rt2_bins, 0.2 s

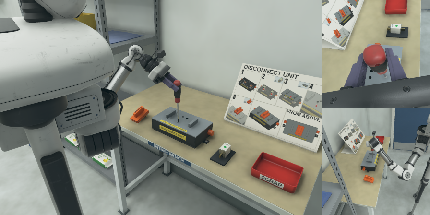R 656 195 244, 48 -66 -58, -81 -59 -1, 33. Base. Camera 100 -541 649, 47 74 -48, 83 -55 -3

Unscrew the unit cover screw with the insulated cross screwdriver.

0 128 128 128 146 142 129 182 128 128 128
